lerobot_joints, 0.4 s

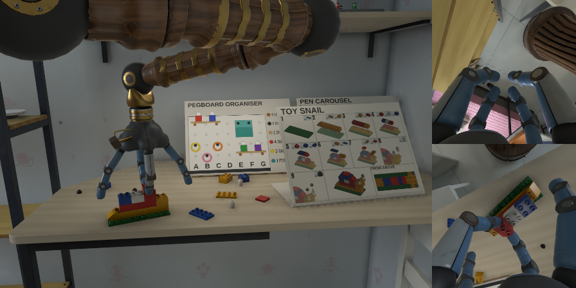R joints 50 91 -104 129 82 -78 46, 514 -169 80, 0 0 -100, 84 54 0, 24, tips 0 -21 177, 116 0 177, -1 23 177, -115 0 177. L joints 95 91 -69 140 -73 102 -44, 385 428 295, 0 0 -100, 0 -100 0, 30, tips 0 25 178, 25 0 178, 0 -25 178, -25 0 178. Torso joints 376. Camera -227 -487 374, 96 17 -23, 17 -99 -2
{"right_j1.pos": 50.1, "right_j2.pos": 91.1, "right_j3.pos": -104.1, "right_j4.pos": 128.7, "right_j5.pos": 82.1, "right_j6.pos": -78.4, "right_j7.pos": 46.4, "right_grip.pos": 13, "right_thumb_x.pos": 0.0, "right_thumb_y.pos": -21.3, "right_thumb_z.pos": 176.6, "right_index_x.pos": 116.0, "right_index_y.pos": -0.1, "right_index_z.pos": 176.9, "right_middle_x.pos": -0.8, "right_middle_y.pos": 22.8, "right_middle_z.pos": 177.0, "right_ring_x.pos": -115.3, "right_ring_y.pos": 0.4, "right_ring_z.pos": 177.1, "left_j1.pos": 95.2, "left_j2.pos": 91.5, "left_j3.pos": -69.3, "left_j4.pos": 139.6, "left_j5.pos": -73.3, "left_j6.pos": 102.1, "left_j7.pos": -43.9, "left_grip.pos": 15, "left_thumb_x.pos": 0.0, "left_thumb_y.pos": 24.5, "left_thumb_z.pos": 178.5, "left_index_x.pos": 24.7, "left_index_y.pos": 0.0, "left_index_z.pos": 178.3, "left_middle_x.pos": 0.0, "left_middle_y.pos": -24.7, "left_middle_z.pos": 178.3, "left_ring_x.pos": -24.7, "left_ring_y.pos": 0.0, "left_ring_z.pos": 178.4, "t1.pos": 375.8}

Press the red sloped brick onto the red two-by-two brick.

{"right_j1.pos": 50.2, "right_j2.pos": 91.2, "right_j3.pos": -103.7, "right_j4.pos": 128.9, "right_j5.pos": 82.3, "right_j6.pos": -78.5, "right_j7.pos": 46.5, "right_grip.pos": 13, "right_thumb_x.pos": 0.0, "right_thumb_y.pos": -22.5, "right_thumb_z.pos": 176.8, "right_index_x.pos": 116.0, "right_index_y.pos": -0.1, "right_index_z.pos": 177.0, "right_middle_x.pos": -1.2, "right_middle_y.pos": 23.5, "right_middle_z.pos": 177.3, "right_ring_x.pos": -115.4, "right_ring_y.pos": 0.4, "right_ring_z.pos": 177.1, "left_j1.pos": 95.3, "left_j2.pos": 91.6, "left_j3.pos": -69.0, "left_j4.pos": 139.6, "left_j5.pos": -73.1, "left_j6.pos": 102.2, "left_j7.pos": -43.9, "left_grip.pos": 15, "left_thumb_x.pos": 0.0, "left_thumb_y.pos": 24.6, "left_thumb_z.pos": 178.5, "left_index_x.pos": 25.1, "left_index_y.pos": 0.0, "left_index_z.pos": 178.5, "left_middle_x.pos": 0.0, "left_middle_y.pos": -25.1, "left_middle_z.pos": 178.5, "left_ring_x.pos": -25.1, "left_ring_y.pos": 0.0, "left_ring_z.pos": 178.5, "t1.pos": 375.0}
